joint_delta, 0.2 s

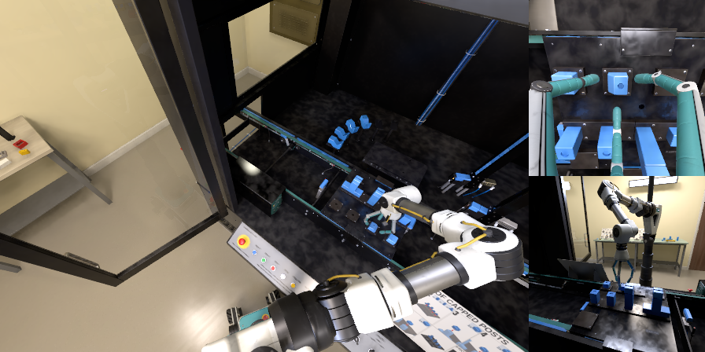R joints 18 108 -61 102 101 -47 -6, 266 -703 213, 1 0 -100, 100 4 1, 67, tips 0 -40 199, 35 20 200, -35 20 199. Torso joints 513. Base. Camera 40 -37 1276, 54 -18 -82, -33 -94 -1

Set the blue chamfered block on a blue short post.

R500498502499498498502499t500500500i500500500m500500500 B500500500
